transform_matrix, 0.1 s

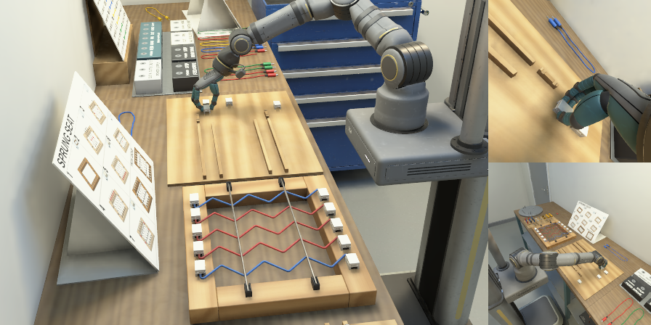R 556 -239 27, 0 0 -100, 100 0 0, 14, tips 13 26 104, 20 53 105, 6 53 105. Base. Camera 621 1302 743, -10 -86 -51, -99 12 -2
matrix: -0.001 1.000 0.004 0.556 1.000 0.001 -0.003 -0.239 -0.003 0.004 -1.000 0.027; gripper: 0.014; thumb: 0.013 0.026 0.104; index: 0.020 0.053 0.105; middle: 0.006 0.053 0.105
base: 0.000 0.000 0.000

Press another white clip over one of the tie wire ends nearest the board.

matrix: -0.001 1.000 0.004 0.556 1.000 0.001 -0.003 -0.236 -0.003 0.004 -1.000 0.046; gripper: 0.000; thumb: 0.015 0.044 0.097; index: 0.019 0.046 0.102; middle: 0.005 0.045 0.101
